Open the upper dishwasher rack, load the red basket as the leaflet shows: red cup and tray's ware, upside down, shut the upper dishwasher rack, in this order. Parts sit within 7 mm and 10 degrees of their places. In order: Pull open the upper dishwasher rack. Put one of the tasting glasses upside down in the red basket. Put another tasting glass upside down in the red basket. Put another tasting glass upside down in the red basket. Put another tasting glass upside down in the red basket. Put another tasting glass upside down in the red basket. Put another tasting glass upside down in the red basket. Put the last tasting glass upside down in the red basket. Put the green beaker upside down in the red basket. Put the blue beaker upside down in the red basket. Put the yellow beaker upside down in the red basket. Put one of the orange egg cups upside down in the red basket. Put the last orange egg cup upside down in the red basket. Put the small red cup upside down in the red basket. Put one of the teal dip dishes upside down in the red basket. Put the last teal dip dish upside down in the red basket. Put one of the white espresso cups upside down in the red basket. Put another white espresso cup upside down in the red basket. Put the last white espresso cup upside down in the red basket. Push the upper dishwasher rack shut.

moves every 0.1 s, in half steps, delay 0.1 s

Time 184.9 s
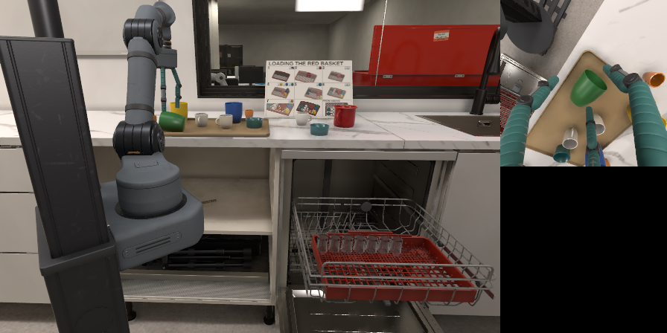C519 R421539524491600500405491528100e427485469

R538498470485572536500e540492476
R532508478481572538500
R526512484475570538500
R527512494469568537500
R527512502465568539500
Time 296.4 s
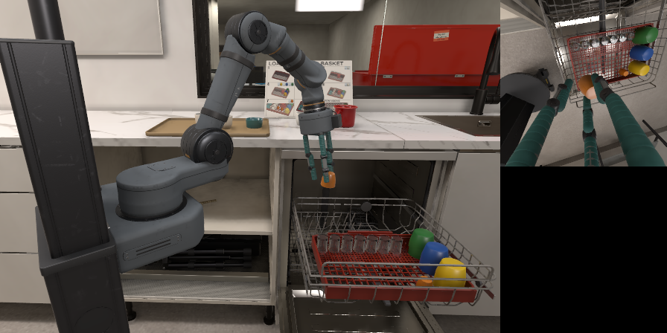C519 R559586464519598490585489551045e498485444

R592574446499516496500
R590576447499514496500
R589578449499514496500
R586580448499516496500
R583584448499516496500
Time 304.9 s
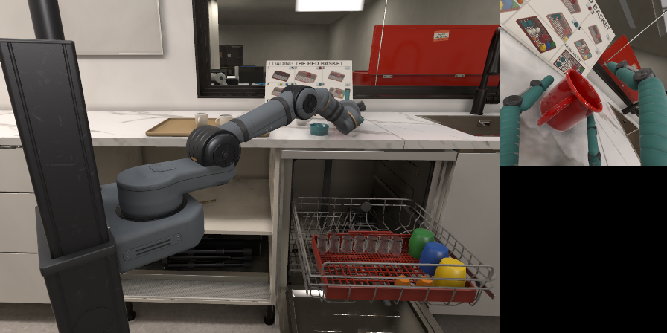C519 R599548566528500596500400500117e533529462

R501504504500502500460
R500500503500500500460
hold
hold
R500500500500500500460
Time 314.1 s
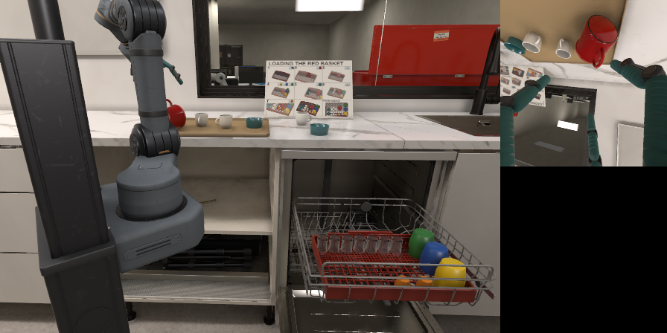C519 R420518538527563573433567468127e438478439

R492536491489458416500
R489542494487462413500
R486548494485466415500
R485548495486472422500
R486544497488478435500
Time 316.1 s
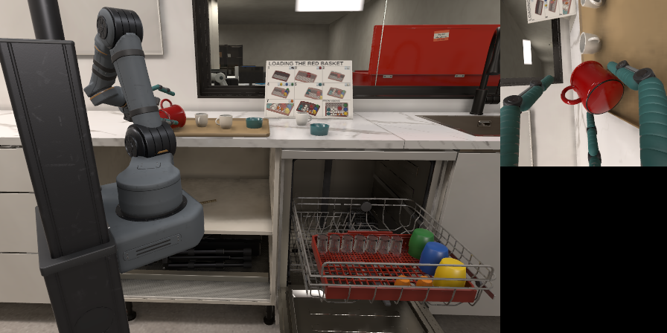C519 R418547544543532584556563447117e419482453

R503506506500500500460
R501502501500500500460
R501502501500500500460
R501502501500500500460
R500500500500498500460
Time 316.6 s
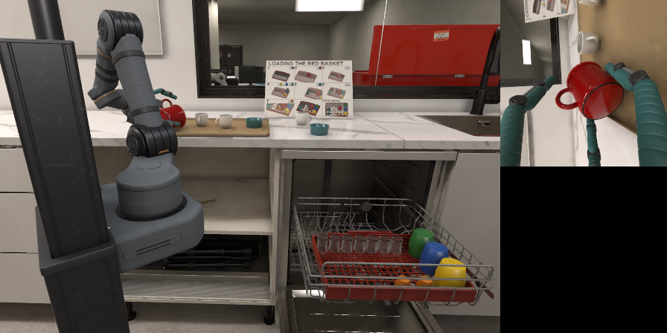C519 R419549546543532584556563447106e418483456

R499500499500498500460
R500500500500500500490
R500500500500500500490
R500500500500500500490
hold
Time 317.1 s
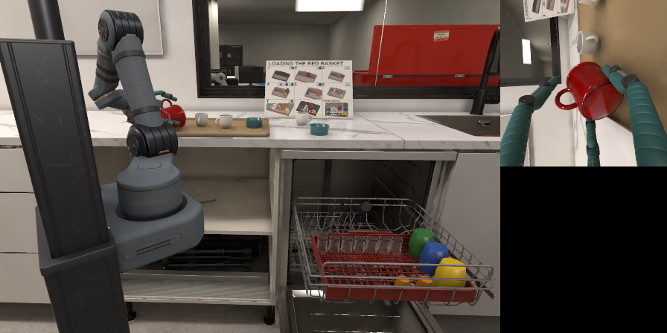C519 R419549546543532585557563447096e418483455

hold
R501492499
R504480499
R510464499
R516452499
R517454500
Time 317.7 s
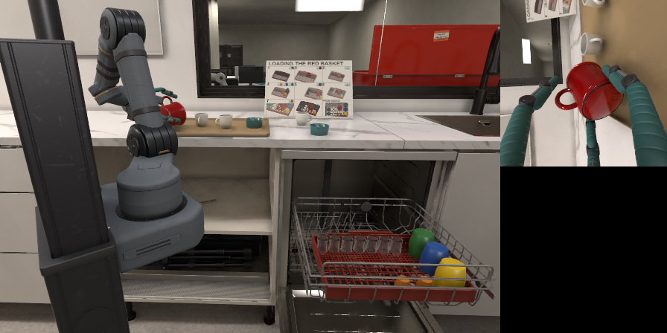C519 R420545546543532585557563447096e421481453

R514468500
R507484502
hold
hold
R499500499
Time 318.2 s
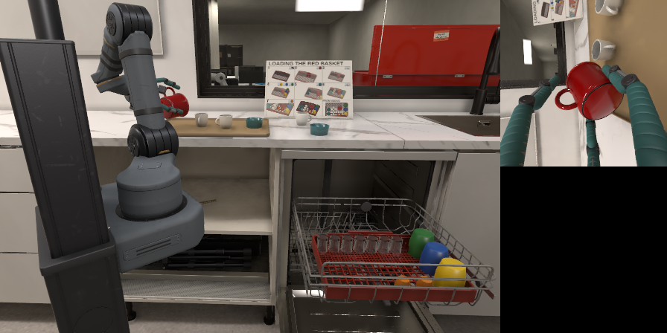C519 R423537546543532585557563447096e426480449

R500498497500502503500
R504488499501504510500
R513472499504508521500
R530452497506516541500
R544432494510524560500
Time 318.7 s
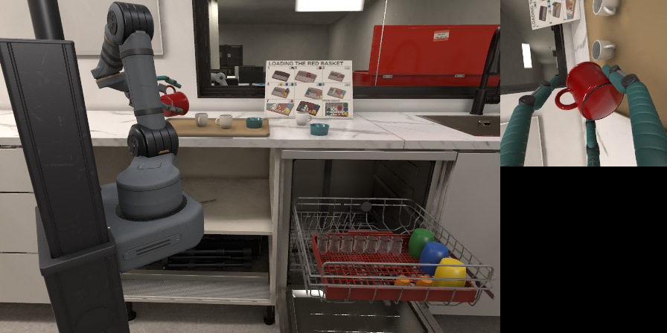C519 R424535546543535583550568446096e429479447

R558420489514534573500
R571416482515542580500
R584422475515546580500
R594434468514548578500
R603448460512550574500
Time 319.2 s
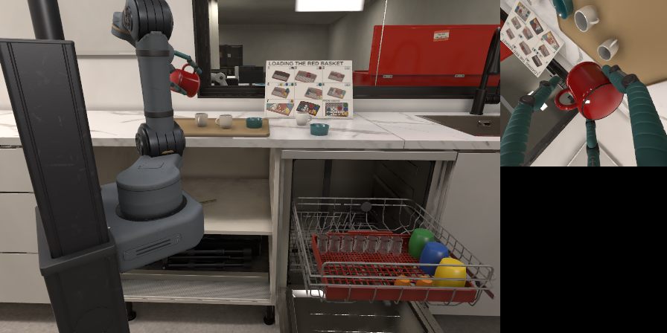C519 R441514542539555574477583450096e444479437

R609462455511552567500
R614478449508552561500
R616492448506548552500
R616504445504544545500
R616514442503544541500
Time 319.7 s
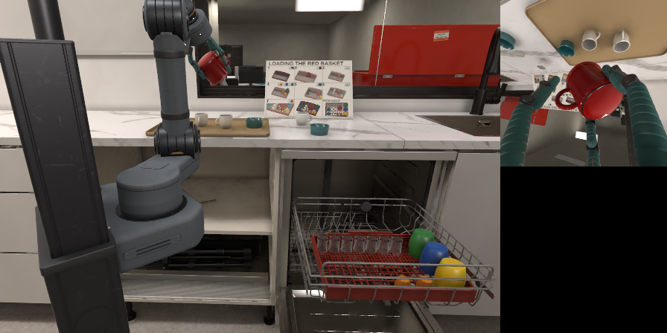C519 R472505529531572562415551484096e455479431

R613522442502542537500
R612530443501538533500
R612538441499534528500
R610542439499532525500
R608546442499530523500
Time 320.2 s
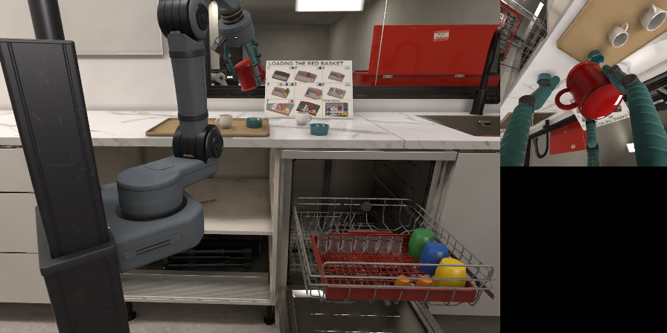C519 R503512514526581552404518519096e465479426

R606550443499530520500
R603554443500528517500
R602556442498526516500
R600560443498524516500
R600564443500522514500
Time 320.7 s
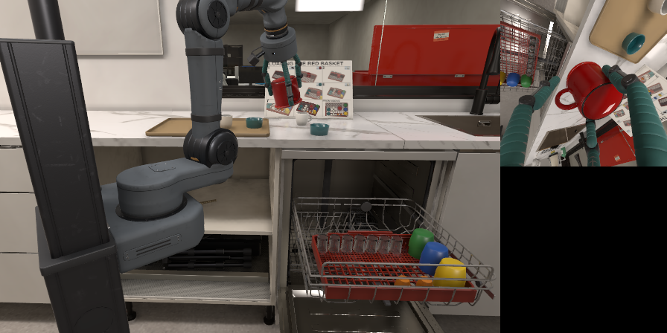C519 R532527498522586545410500544096e476478423

R599568445500520511500
R596568444498520510500
R595570446498518510500
R593574447498516507500
R592578449498516507500
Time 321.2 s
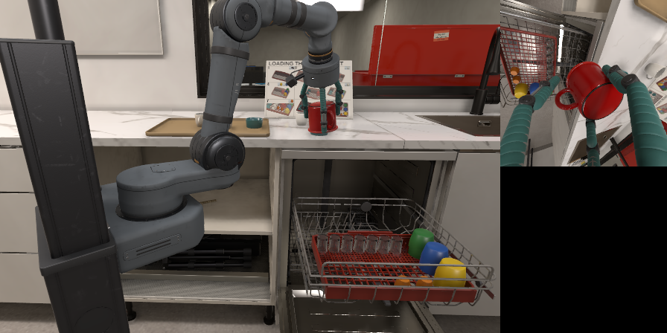C519 R559546483519590540421490560096e494480424

R589578451500516506500
R589580451500514506500
R589584451498512504500
R586588454498512504500
R582590458500512503500
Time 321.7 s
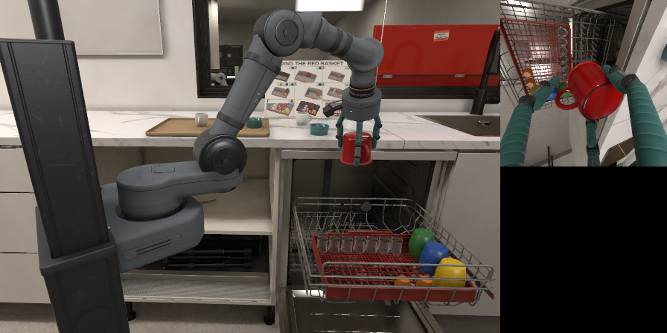C519 R584568469517592537431484570096e517488423

R579594458499510501500
R576596461499510501500
R572600465500508500500
R567606469500506500500
R561610475500506500500
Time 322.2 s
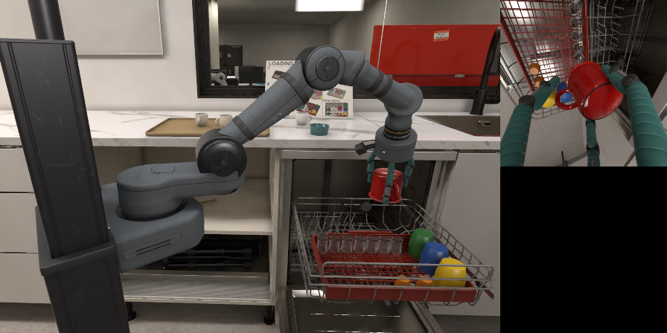C519 R605595458515593534439482577096e539507421

R553612483500506500500
R540606493
R527592496500502497500
R516566502
R508540506
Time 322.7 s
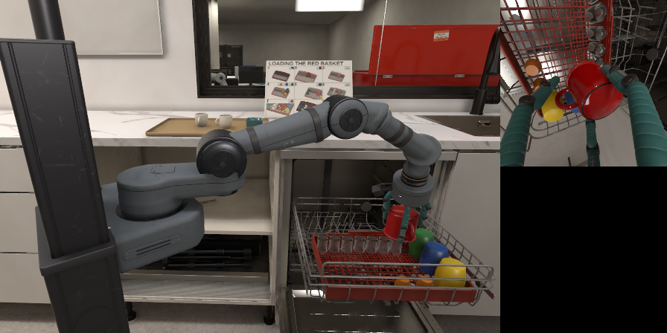C519 R617624453515593533442481579096e552532419

R504516507
hold
hold
hold
R501506501
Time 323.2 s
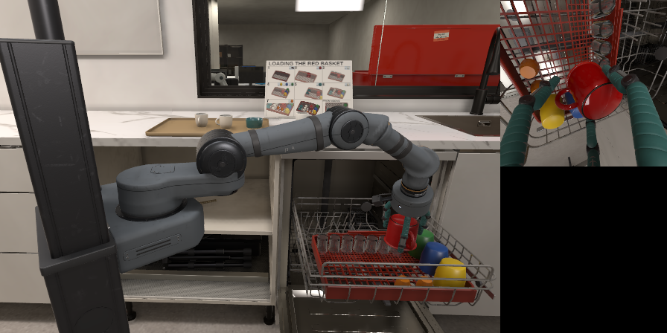C519 R618630453516593533442482579096e553537419

R501514501
R501528501503500500500
R504540502
R504550499
R503556500
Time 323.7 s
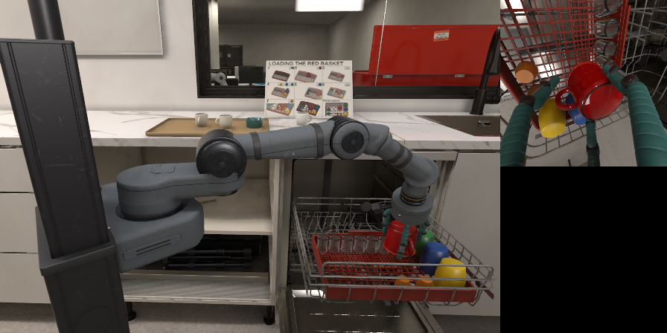C519 R619637454516593534442480579096e554543419

R501552501
R501544501
R503534500
R501526499
R500514500
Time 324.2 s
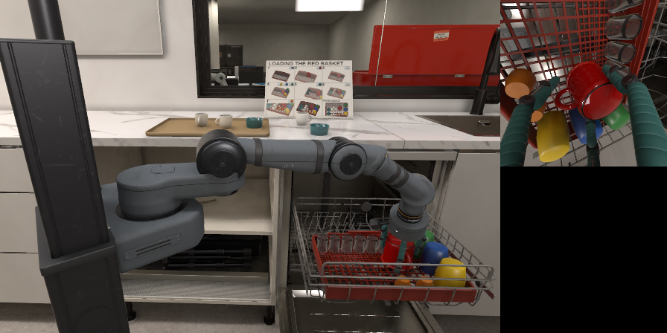C519 R619650454516593534442481579096e554555419

R501506501
hold
hold
R500502500500500500514
R500502500500500500510
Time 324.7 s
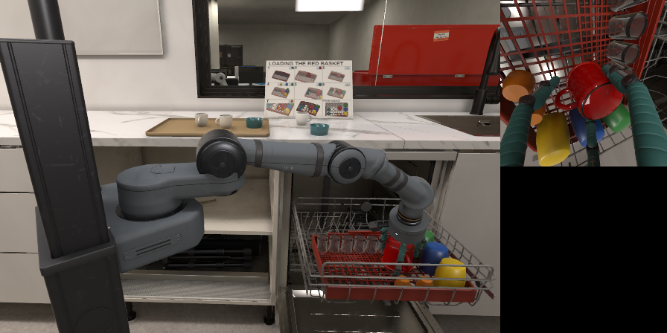C519 R619651454516593534442481579097e554558419

hold
hold
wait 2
R500496500
R500490500
R500480500
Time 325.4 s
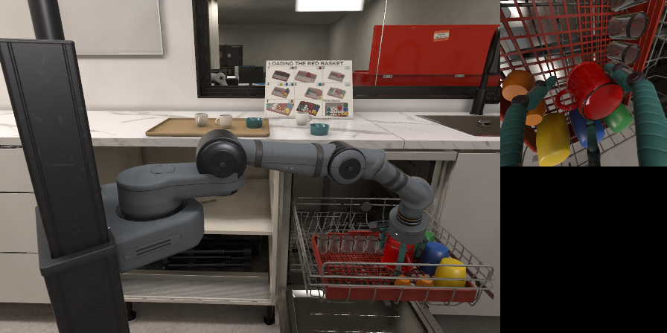C519 R619651454516593534442481579106e554558419

R500470500
R496456501
R491444505
R481432515501500501500
R471424525504500502500
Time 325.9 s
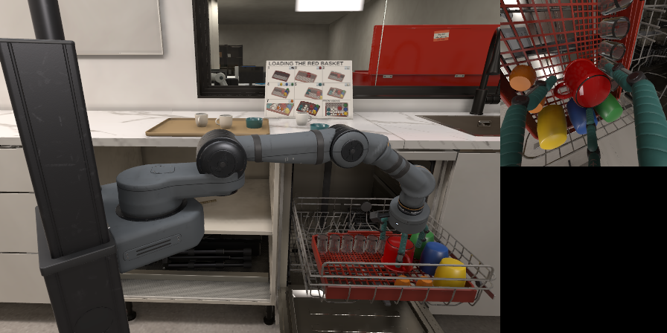C519 R618641454517592534442481579106e554546419

R457414536506500503500
R445408544508502506500
R441400551513502507500
R439396552518502510500
R439392552525504512500
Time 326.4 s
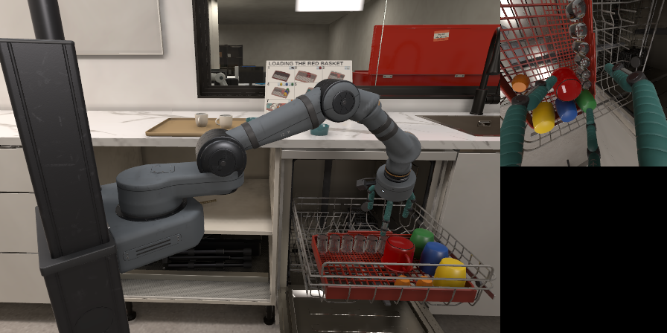C519 R607617464515590540444474579106e546519423

R441392551529504513500
R444388551533504518500
R445388552538504522500
R445388555545504527500
R446388559549502528500
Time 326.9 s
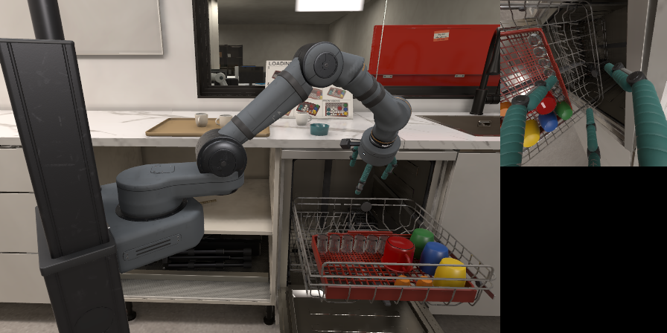C519 R591587478507577563453447571106e535502419

R447388564553502532500
R447392569556500535500
R447400578556498538500
R448410585554496540500
R454426582547496535500
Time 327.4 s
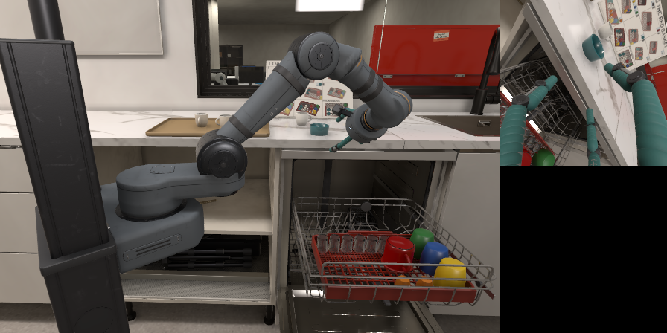C519 R576558495491540591477410538106e533499417

R461442573537494528500
R472460557528494518500
R483478538517498512500
R491490517510500507500
hold
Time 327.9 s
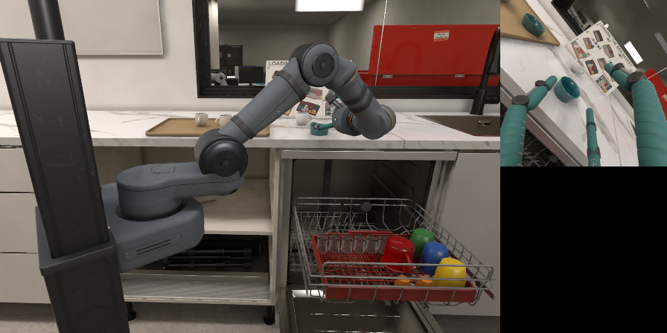C519 R567545513482509598498400509106e535503425

hold
hold
R500506506
R498510513500498500496
R497518525
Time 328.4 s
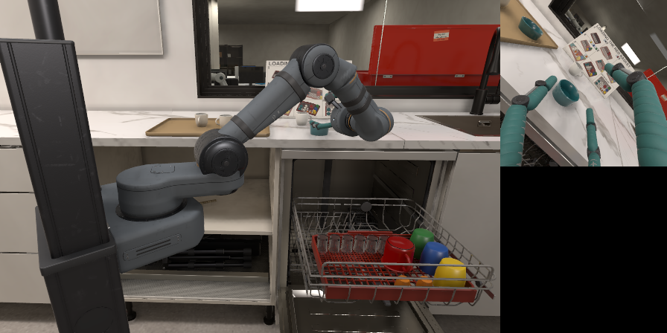C519 R566545514482507598499400507106e535504426

R495524532499500499493
R493528539
R492530541
R495526535500500500500
R495520527
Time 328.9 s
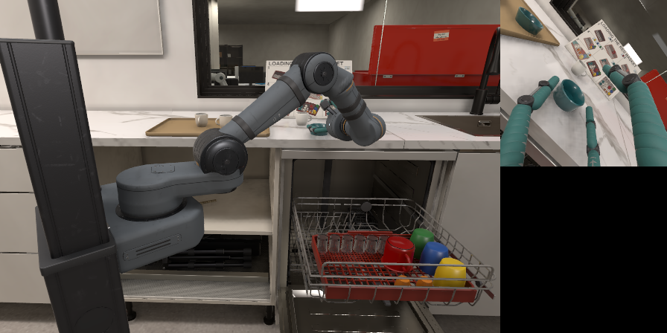C519 R565551522481507598499400507099e537508432

R497512514
R498504507500500500460
R500502503500500500460
R500502503500502500460
hold
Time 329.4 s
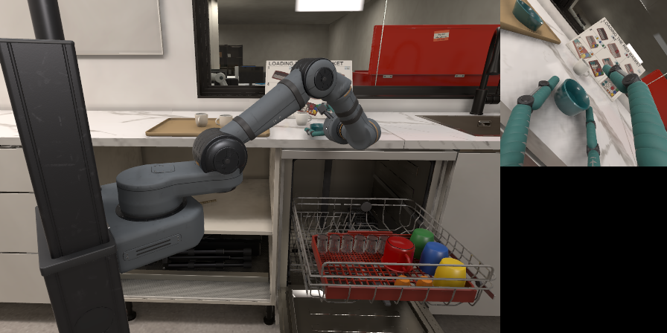C519 R564554527481507598498400507099e537510436

hold
hold
hold
R500500500500498500460
R500500500500498500460
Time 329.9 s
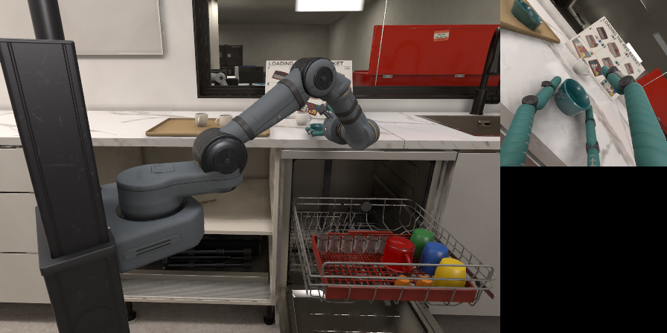C519 R564554527482507598499400507087e537510436

R500500500500500500460
R500500500500502500460
R500500500500500500460
hold
R500492500
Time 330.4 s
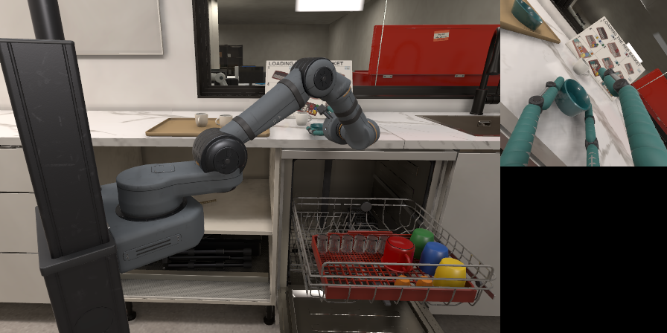C519 R564554527481507598498400507079e537510436

R497482500
R489464500
R483452500
R483456500
R487468501
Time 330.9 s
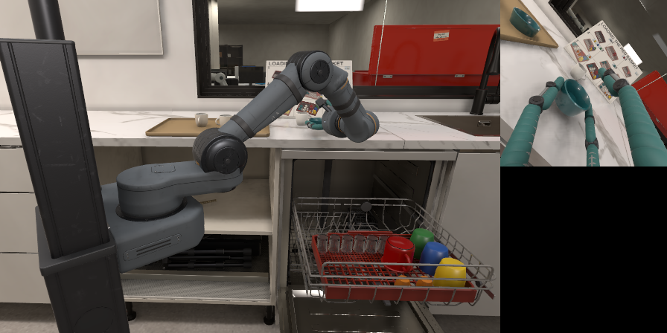C519 R562548527481507598499400507079e534505435

R493482501
hold
hold
hold
hold
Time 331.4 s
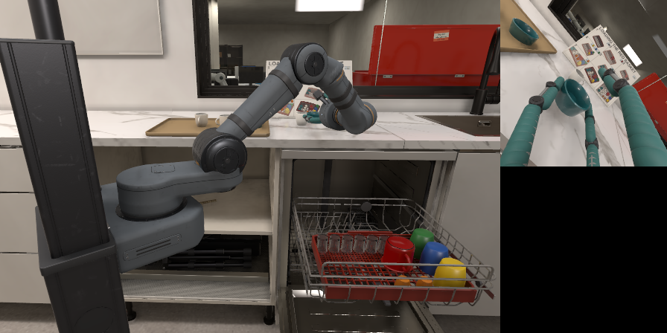C519 R560543527481507598499400507079e531502434

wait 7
R489496503494500497500
R470492506489500494500
R442486508480498488500
R415482509471496484500
R389482508462494481500
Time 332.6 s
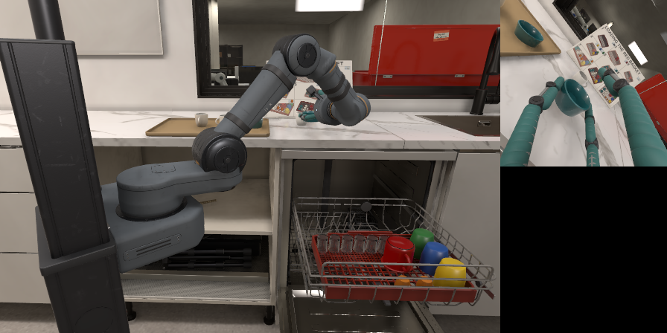C519 R554542528481516597494401515079e524496434

R374484507458492476500
R370488505454490475500
R371492504451488475500
R374498504451486475500e394482510
R375502502450484476500e410492525
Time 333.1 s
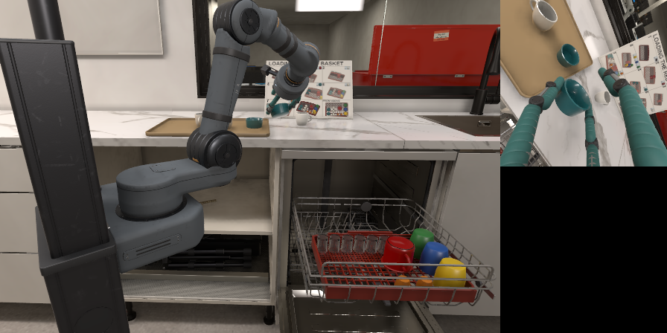C519 R521538529483556581471418550079e490480432

R378510503448482477500
R384516503445482477500
R391524504444480479500
R398532506444480482500
R409542506445480483500
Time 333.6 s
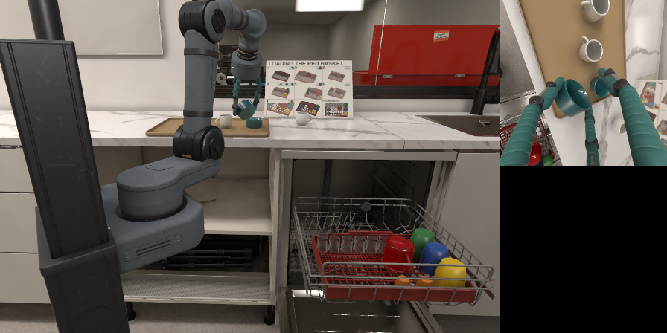C519 R489540529490589544446458573079e471480444

R425548505448480486500
R445550506461484490500
R463550505473490495500
R482538501484494498500
R494526500
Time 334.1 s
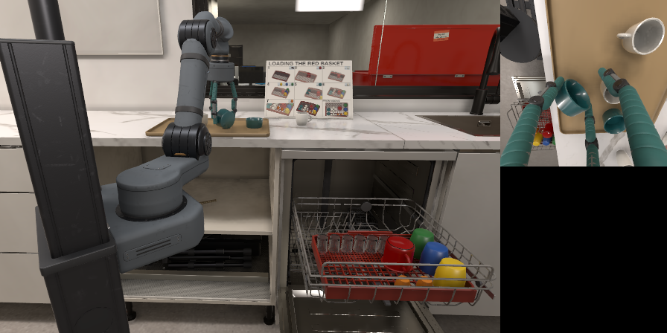C519 R470552531497600504432495573079e464486470

R499516499
R500508497500500500514
R500502500500500500512
hold
hold
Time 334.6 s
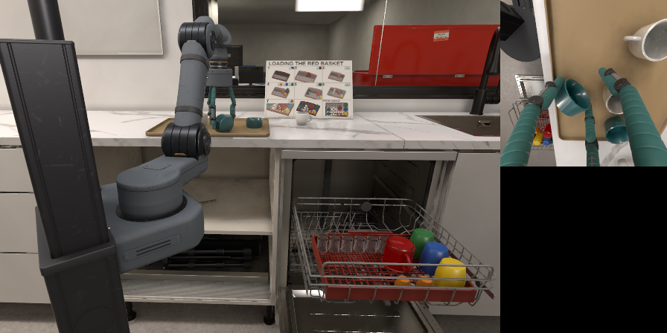C519 R470556531498600501431497573084e463487471

hold
hold
hold
hold
R500496500
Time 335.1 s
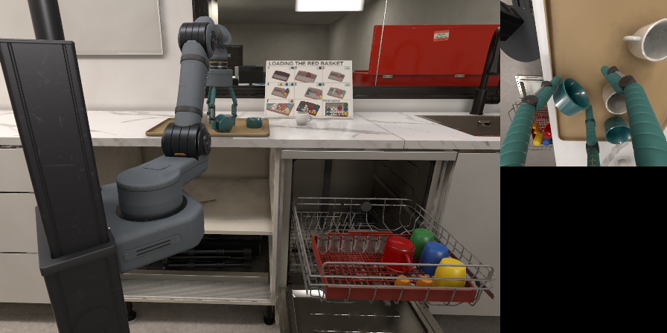C519 R470556531498600501431497573091e463487471

R500490500
R501480499506500506500
R503472497514500512500
R509468495523500522500
R509468492532500531503
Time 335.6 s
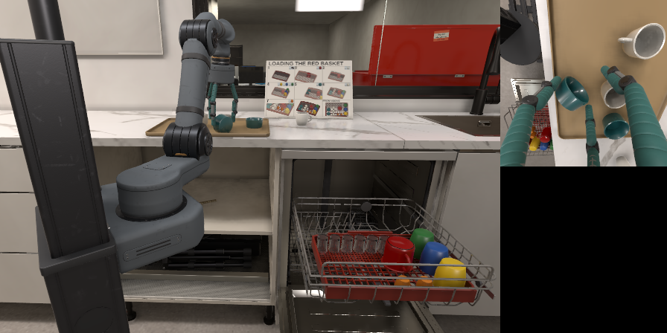C519 R470552530491599508432488572091e465486468

R510474490540500539500
R512478489548500545507
R516478488551502548500
R519480485551502548504
R522484482551500548500
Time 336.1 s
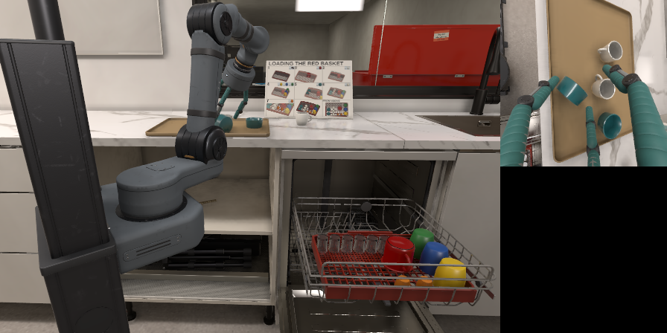C519 R473545527456578545447437556099e476480445

R526486478551500548505
R529488472550502547500
R532490467548502545500
R535492464543502542500
R533496465536500535500
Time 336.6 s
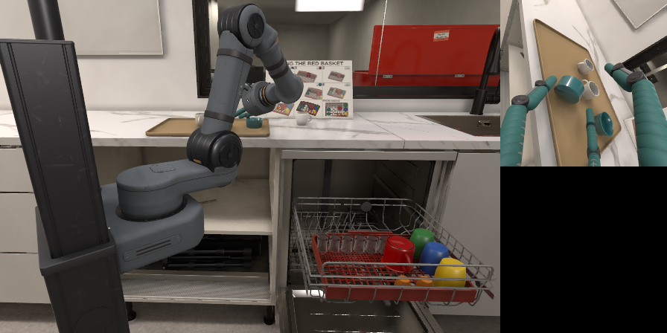C519 R480542520434526570482403519107e495482437

R523500472525500523500
R515502481515500516500
R506500489507498507500
R503500497
hold
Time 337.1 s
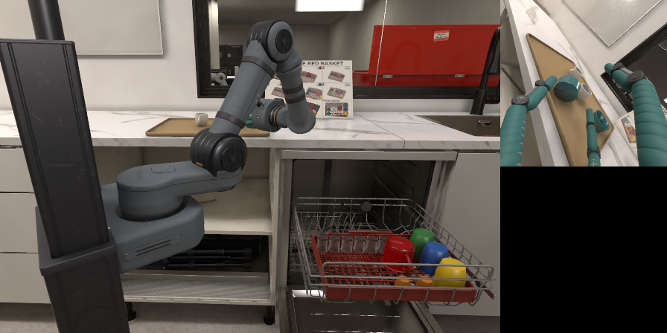C519 R485542514432502573498400502107e511490439

hold
R496504504
R491508508500500500494
R481516515
R474522522500500500490
